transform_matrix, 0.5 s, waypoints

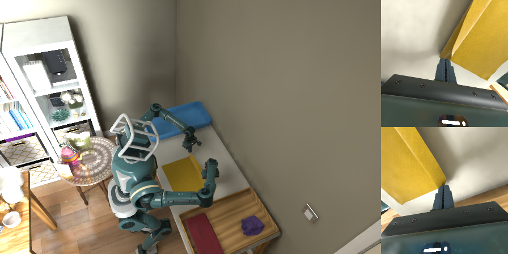R 496 -103 859, 0 1 -100, 98 -20 0, 2. L 467 189 856, 2 -7 -100, -93 -36 0, 2. Base. Camera -37 -936 2451, 27 62 -73, 93 -36 4
right matrix: 0.196 0.981 0.002 0.496 0.981 -0.196 0.006 -0.103 0.007 0.001 -1.000 0.859; gripper: 0.002
left matrix: 0.363 -0.932 0.021 0.467 -0.929 -0.363 -0.066 0.189 0.069 0.004 -0.998 0.856; gripper: 0.002
base: 0.000 0.000 0.000

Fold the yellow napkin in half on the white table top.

right matrix: -0.027 0.999 0.019 0.444 1.000 0.027 0.003 -0.108 0.003 0.019 -1.000 0.868; gripper: 0.001
left matrix: 0.152 -0.988 0.030 0.415 -0.984 -0.154 -0.092 0.185 0.095 -0.015 -0.995 0.866; gripper: 0.000
